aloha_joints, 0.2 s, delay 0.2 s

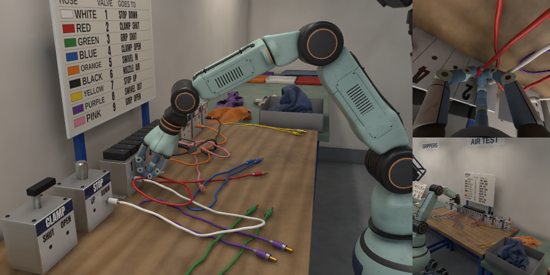R joints -14 17 88 -14 35 -70, 621 124 51, 48 2 -88, -4 100 1, 4, tips 0 -17 144, 5 5 145, -4 4 145. Torso joints 73. Base. Camera 179 999 461, 28 -91 -30, -96 -29 -1
[-0.244, 0.292, 1.541, -0.244, 0.607, -1.214, 0.03, 0.000, -0.017, 0.144, 0.005, 0.005, 0.145, -0.004, 0.004, 0.145, 0.073, 0.000, 0.000, 0.000]

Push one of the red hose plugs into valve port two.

[-0.236, 0.329, 1.482, -0.229, 0.622, -1.235, 0.22, 0.000, 0.009, 0.128, -0.027, -0.015, 0.113, 0.027, -0.015, 0.112, 0.073, 0.000, 0.000, 0.000]
